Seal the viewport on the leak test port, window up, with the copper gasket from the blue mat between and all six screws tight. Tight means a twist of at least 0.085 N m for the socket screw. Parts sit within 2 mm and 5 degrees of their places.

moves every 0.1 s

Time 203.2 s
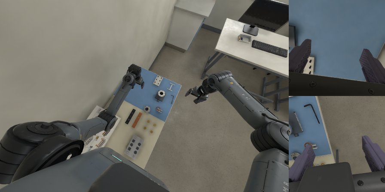C571 R592678305500600500588500453094e598577239 L483690338500600500412500547094e442647258

hold
B505501495
B516504482
B527507471
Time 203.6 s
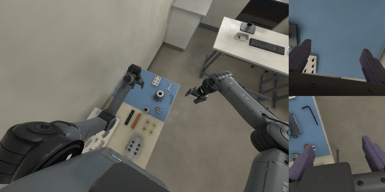C571 R596678305500600500587500451094e600577240 L488691342500600500413500550094e444647261

B530508469
B522506478
hold
hold
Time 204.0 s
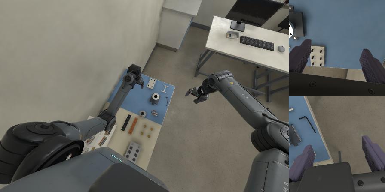C570 R591677308500600500588500453094e597575242 L483689342500600500412500547094e442646262

hold
hold
hold
hold
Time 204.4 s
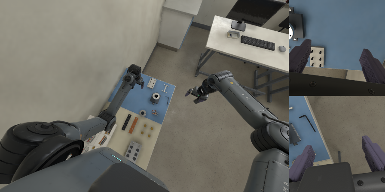C571 R591677308500600500588500453094e597575243 L483689342500600500412500547094e442646262

hold
R500504500e500505500 L500504500e500505500
R500513500e500513500 L500513500e500513500
R500521499e500520500 L500520499e500519500
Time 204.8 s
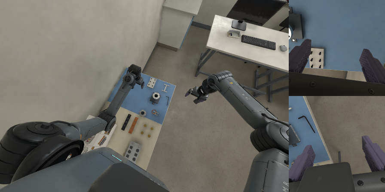C571 R592678309500600500589500453094e598576243 L483690342500600500412500547094e443646262

R500523500e499522500 L500523500e500521500
R500521501e500521500 L500522500e500521500
R499516500e501517500 L500516500e500520500
R500508500e501509499 L500508500e500511500
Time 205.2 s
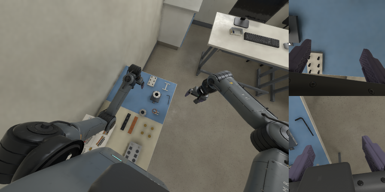C571 R598681304500600500588500453094e605579239 L490694338500600500412500547094e449649258

hold
hold
hold
hold
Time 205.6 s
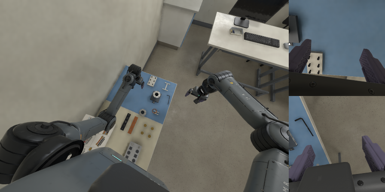C571 R594679307500600500588500453094e600577241 L486691341500600500412500548094e444647262

L504504494500507500466
L509507489500515500500
L511509485500518500500
L511509486500519500500
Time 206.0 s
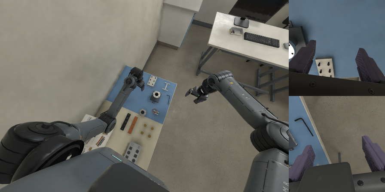C571 R594679307500600500588500453094e600577241 L489694337500600500424500565070e444648259

L511508486500519500500
L511507486500519500500
L511508485500518500500
L512508485500518500500
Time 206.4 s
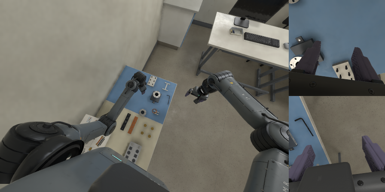C571 R594679307500600500588500453094e600577241 L494698330500600500446500584060e445649255

L512507485500519500500
L511507485500519500500
L511507485500519500500
L512507485499519500500
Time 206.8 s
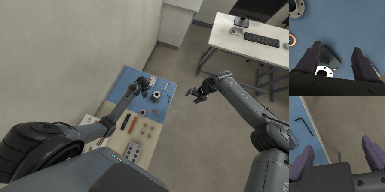C571 R594679307500600500588500453094e600577241 L499701324500600500473500596060e445649252

L512507486499519500500
L512507486500518500500
L511507485500518500500
L511507485500519500500
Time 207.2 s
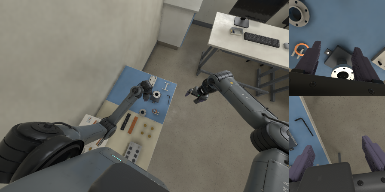C571 R594679307500600500588500453094e600577241 L505704317499600500502500600060e445649251

L511507485500519499500
L511507485500518499500
L512507485500518500500
L512507486500519500500
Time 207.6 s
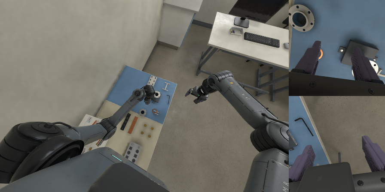C571 R594679307500600500588500453094e600577241 L510707310500600500530500595060e445650250

L511507486500519500500
L511508485499518500500
L511508486499518500500
L512508486500519500500
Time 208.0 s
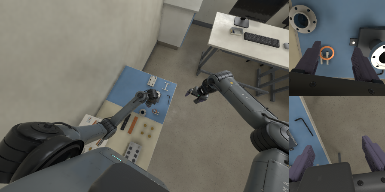C571 R594679307500600500588500453094e600577241 L515710304500600500556500583060e446649250

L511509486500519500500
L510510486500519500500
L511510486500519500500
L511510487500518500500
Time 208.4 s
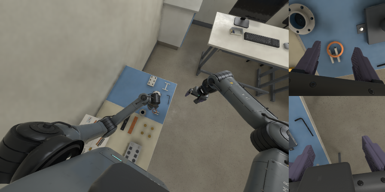C571 R594679307500600500588500453094e600577241 L519714298499600500575500566060e446649253

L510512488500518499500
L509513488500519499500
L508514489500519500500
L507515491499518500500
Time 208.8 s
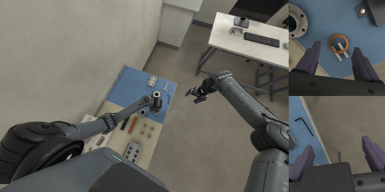C571 R594679307500600500588500453094e600577241 L523721293500600500592500539060e446648257

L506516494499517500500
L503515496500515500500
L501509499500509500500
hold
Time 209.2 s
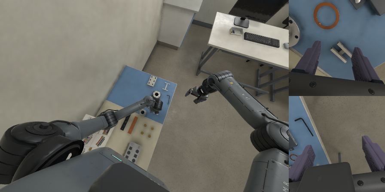C571 R594679307500600500588500453094e600577241 L524726291499600500598501522060e447647262

hold
hold
L498500502500492500500
L496500504500485500500
L495500504500482500500
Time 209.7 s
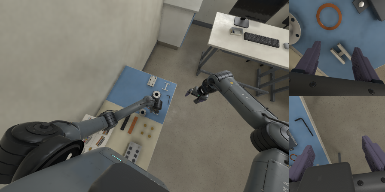C571 R594679307500600500588500453094e600577241 L524726292500600500595501532060e447647261

L496499504500482500500
L496499504500483500500
L496500505501483500500
L496500505501482500500
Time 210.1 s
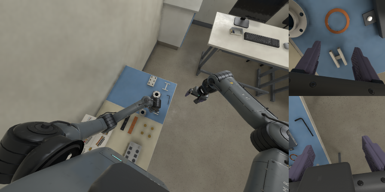C571 R594679307500600500588500453094e600577241 L522726294500600500583500556060e445648259

L495500505500482500500
L496499504500483500500
L496499505500483500500
L496499505500483500500
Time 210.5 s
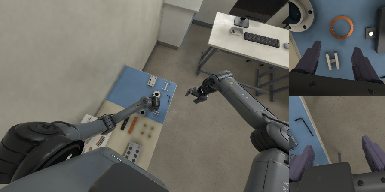C571 R594679307500600500588500453094e600577241 L520725296500600500564500577060e445649256

L495500504500483500500
L496500504500482500500
L496499504500482500500
L496499505500483500500
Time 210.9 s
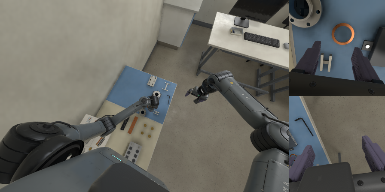C571 R594679307500600500588500453094e600577241 L518725298500600499541500591060e444649254

L496500505500483500500
L496500504501483500500
L496500504501483500500
L496500504500483500500
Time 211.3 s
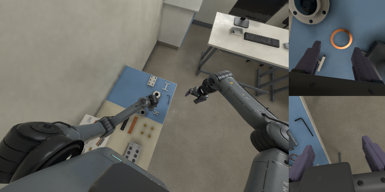C571 R594679307500600500588500453094e600577241 L516725300500600500516500599060e443650252

L496500505500483500500
L496501504500483500500
L496503503500484500500
L498502502500490500500
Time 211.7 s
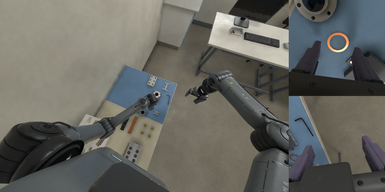C571 R594679307500600500588500453094e600577241 L514726302500600500490500599060e443650251

hold
hold
hold
L499506500
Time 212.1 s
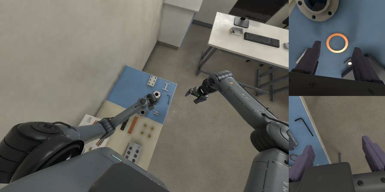C571 R594679307500600500588500453094e600577241 L514726302500600500487500599060e443650250

L499512500
L499515500
L500514500
L500511501
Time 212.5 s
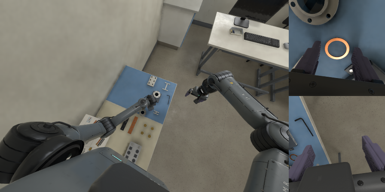C571 R594679307500600500588500453094e600577241 L514732302500600500487500599060e444649252

L500507501
L500503500
hold
hold
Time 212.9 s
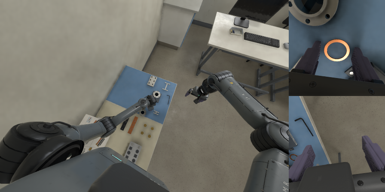C571 R594679307500600500588500453094e600577241 L514733302500600500487500599060e444649253

L500500500500499500482
hold
L500501500500500500500
hold
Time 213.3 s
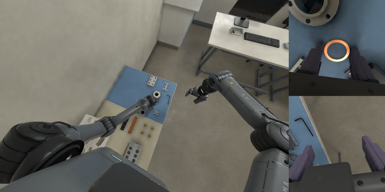C571 R594679307500600500588500453094e600577241 L514734302500600500487500599050e445649253

hold
hold
L500495500500502500500
L500488500500504500500
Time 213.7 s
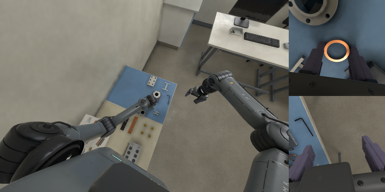C571 R594679307500600500588500453094e600577241 L514732302500600500489500599047e444649252

L500482501500508500500
L501477502500513500500
L501474503500516500500
L502475503500517500500
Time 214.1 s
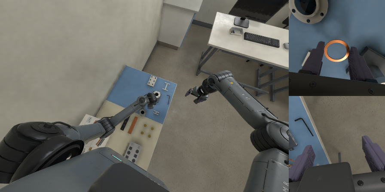C571 R594679307500600500588500453094e600577241 L514722303501600500509500600047e443650251

L504476505500517500500
L506477508500517501500
L508479513500517501500
L510482516500517500500
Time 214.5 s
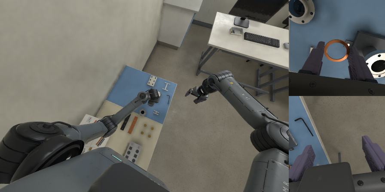C571 R594679307500600500588500453094e600577241 L517712308500600500535499594047e446649253

L511486518499517500500
L512491520500517500500
L514495522500517500500
L514498523500517500500
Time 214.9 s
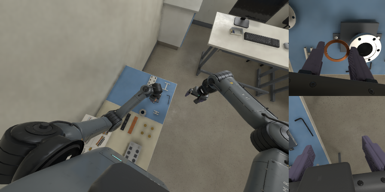C571 R594679307500600500588500453094e600577241 L523709317500600500558500581047e454646261

L514499523500517500500
L513500522500517500500
L512500520500515499500
L509499517500512499500
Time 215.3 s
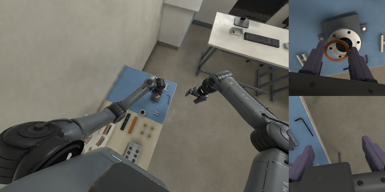C571 R594679307500600500588500453094e600577241 L528709325500600500574500567047e460639272

L506498511501508500500
hold
L500500500500501500500
hold
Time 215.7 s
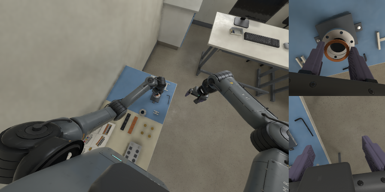C571 R594679307500600500588500453094e600577241 L530708328500600500579500561047e461637276

hold
L500506502
L500512503
L500512502
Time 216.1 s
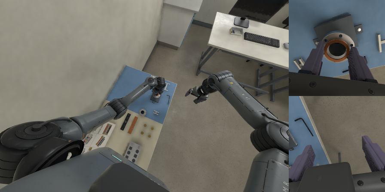C571 R594679307500600500588500453094e600577241 L529712329500600500579500561047e462636277

L501509499
L501505498
hold
hold
L500500500
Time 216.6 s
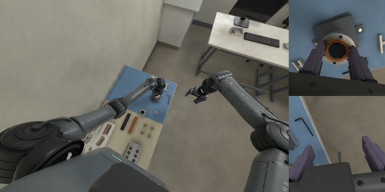C571 R594679307500600500588500453094e600577241 L530713328500600500579500561047e462636278

hold
L502498501
L503497501
L502499500
L499502499
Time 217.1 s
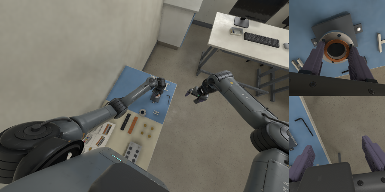C571 R594679307500600500588500453094e600577241 L530713329500600500579500561047e462636278

L498503500
hold
L500500500
hold
L500500500500500500515
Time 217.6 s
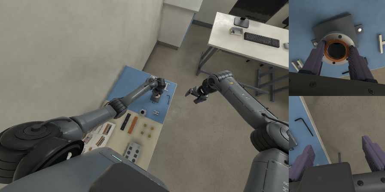C571 R594679307500600500588500453094e600577241 L530714328500600500579500561047e462636278

L500500500500500500509
hold
hold
hold
hold
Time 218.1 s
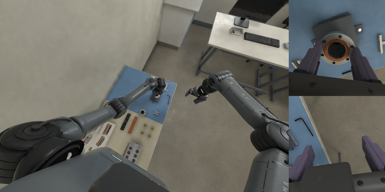C571 R594679307500600500588500453094e600577241 L530714328500600500579500561056e462636278

L500499499
L497494496
L493489492500501500500
L485490483
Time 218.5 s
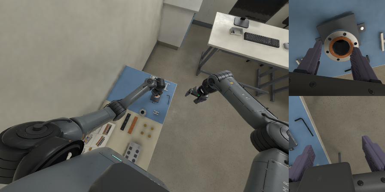C571 R594679307500600500588500453094e600577241 L528710326500600500580499560056e460638275

L478494473500502500500
L471499465499503501500
L467502461499502501500
L466505459500502500500
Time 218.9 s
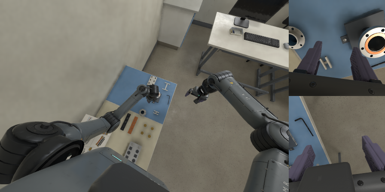C571 R594679307500600500588500453094e600577241 L515710310500600500582500558056e451647259

L465508459500503500500
L466511460500503501500
L469514462500503501500
L474517468499503500500
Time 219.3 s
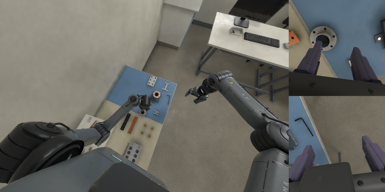C571 R594679307500600500588500453094e600577241 L501715293500600501584500554056e435651244

L479519475499502500500e470500487
L487518485
L493515492500501500500
L498508498
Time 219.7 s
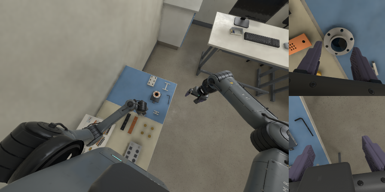C571 R594679307500600500588500453094e600577241 L496722287500600500585500552056e425651242

hold
hold
hold
L502501501
L504501502
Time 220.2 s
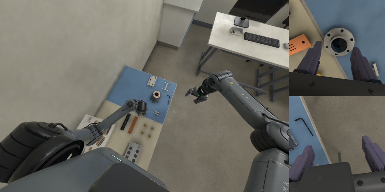C571 R594679307500600500588500453094e600577241 L496722287500600500585500552056e425651243

hold
hold
L500500500
hold
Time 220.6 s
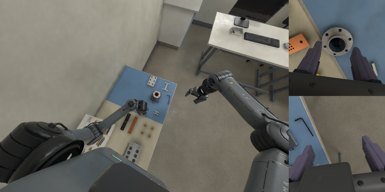C571 R594679307500600500588500453094e600577241 L497722288500600500585500552056e425651243

hold
L500506500
L500512500
L499513500
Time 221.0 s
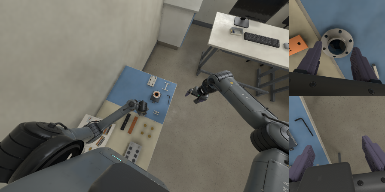C571 R594679307500600500588500453094e600577241 L497726288500600500585500552056e425651245

L499512500
L499511500
L500508501
L500504500
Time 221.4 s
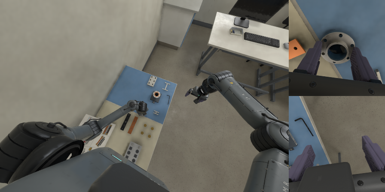C571 R594679307500600500588500453094e600577241 L497730288500600500585500552056e423650249

hold
hold
L500500500500500500477
hold
hold
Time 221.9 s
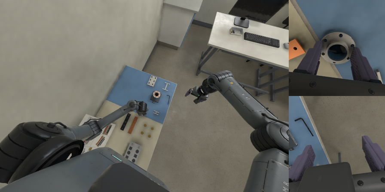C571 R594679307500600500588500453094e600577241 L497730288500600500585500552056e423650249

hold
hold
hold
L500498500
